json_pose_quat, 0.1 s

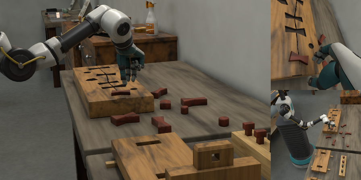R 588 -166 120, 1 0 -100, 74 68 1, 41, tips 15 19 124, 24 75 126, 6 75 125, -10 41 61, -21 39 57. Base. Camera -58 -1446 443, 45 86 -24, 88 -47 -5
{"arm": {"position": [0.588, -0.166, 0.120], "rotation": [0.004, 0.401, 0.916, 0.003], "gripper": 0.041, "thumb": [0.015, 0.019, 0.124], "index": [0.024, 0.075, 0.126], "middle": [0.006, 0.075, 0.125], "ring": [-0.010, 0.041, 0.061], "little": [-0.021, 0.039, 0.057]}, "base": [0.000, 0.000, 0.000]}

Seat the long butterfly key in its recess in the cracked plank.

{"arm": {"position": [0.590, -0.211, 0.122], "rotation": [0.004, 0.522, 0.853, 0.003], "gripper": 0.042, "middle": [0.006, 0.074, 0.125], "ring": [-0.010, 0.041, 0.063], "little": [-0.021, 0.039, 0.058]}, "base": [0.000, 0.000, 0.001]}
